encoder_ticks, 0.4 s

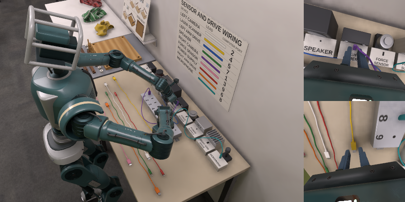R joints 81 45 -107 103 79 -70 -39, 425 -204 52, -2 -2 -100, 98 17 -3, 25. L joints 76 4 -100 59 54 -59 68, 628 -2 68, 50 0 -86, -1 -100 -1, 18. Torso joints 438. Base. Camera -12 -936 1167, 33 64 -70, 89 -46 0
2970,2563,832,3223,2942,1246,1604,25,2915,2090,908,2715,2665,1372,2826,18,438,0,0,2048

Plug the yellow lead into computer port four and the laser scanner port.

2971,2563,832,3224,2943,1245,1603,25,3017,2184,932,2950,2722,1231,2860,18,437,0,0,2048
